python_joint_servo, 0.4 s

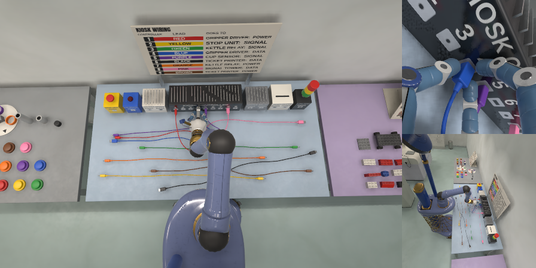R joints 8 59 17 121 10 -65 46, 634 47 55, 90 -3 -43, 17 -89 42, 20, tips 0 -20 147, 15 9 146, -14 10 146. Torso joints 589. Base. Camera 189 39 1264, 26 0 -97, -3 -100 0
arm.servo_j([0.131, 1.027, 0.303, 2.110, 0.180, -1.137, 0.800])
arm.gripper.move(0.020)
arm.move_thumb(0.000, -0.020, 0.147)
arm.move_index(0.015, 0.009, 0.146)
arm.move_middle(-0.014, 0.010, 0.146)
torso.move(0.589)
base.move(0.000, 0.000, 0.000)

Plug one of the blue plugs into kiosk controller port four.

arm.servo_j([0.149, 0.931, 0.310, 2.237, 0.114, -1.138, 0.803])
arm.gripper.move(0.032)
arm.move_thumb(0.000, -0.024, 0.147)
arm.move_index(0.021, 0.012, 0.147)
arm.move_middle(-0.024, 0.012, 0.147)
